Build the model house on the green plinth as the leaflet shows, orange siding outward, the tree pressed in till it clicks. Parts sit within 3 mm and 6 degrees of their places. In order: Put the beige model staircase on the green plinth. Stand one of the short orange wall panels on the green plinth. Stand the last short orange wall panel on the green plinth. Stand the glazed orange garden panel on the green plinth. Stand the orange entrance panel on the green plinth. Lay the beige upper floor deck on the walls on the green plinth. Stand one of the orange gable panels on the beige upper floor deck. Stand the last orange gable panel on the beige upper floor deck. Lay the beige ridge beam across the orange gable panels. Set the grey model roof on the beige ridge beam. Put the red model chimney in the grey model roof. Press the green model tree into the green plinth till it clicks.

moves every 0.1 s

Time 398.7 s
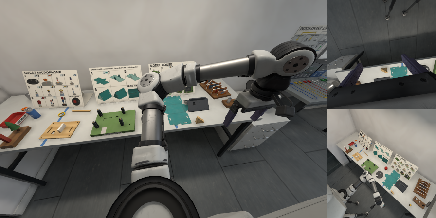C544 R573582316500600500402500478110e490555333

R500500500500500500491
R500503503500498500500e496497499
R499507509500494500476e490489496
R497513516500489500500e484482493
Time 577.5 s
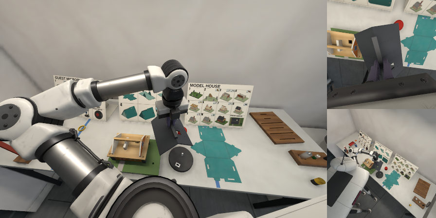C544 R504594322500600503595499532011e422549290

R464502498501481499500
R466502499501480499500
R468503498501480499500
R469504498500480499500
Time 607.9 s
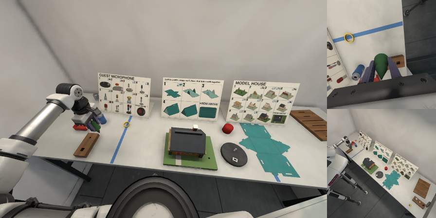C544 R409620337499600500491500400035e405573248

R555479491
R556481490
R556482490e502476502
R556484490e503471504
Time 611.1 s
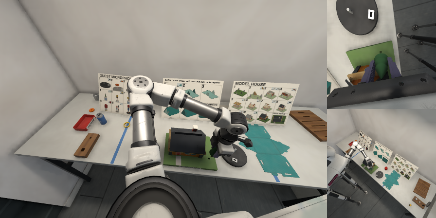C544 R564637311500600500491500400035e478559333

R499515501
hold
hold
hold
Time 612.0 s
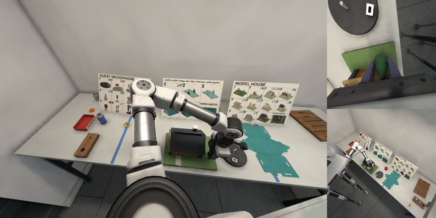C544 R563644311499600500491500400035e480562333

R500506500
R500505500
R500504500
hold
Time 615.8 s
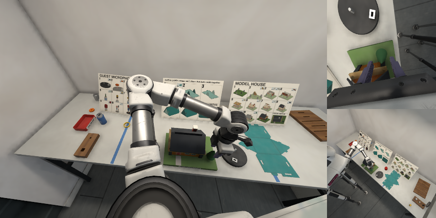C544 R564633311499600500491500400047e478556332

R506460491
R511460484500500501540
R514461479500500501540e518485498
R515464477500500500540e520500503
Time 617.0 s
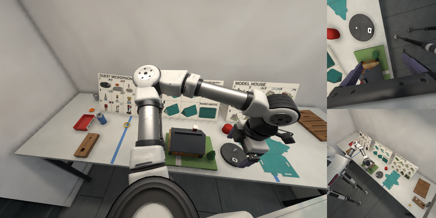C544 R571607299499600501491501400110e487548331

hold
hold
hold
hold
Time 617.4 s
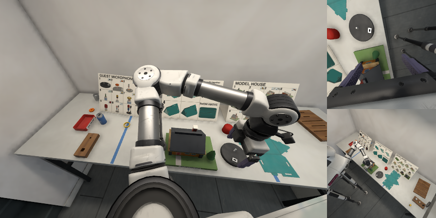C544 R571607299499600501491501400110e487548331

done
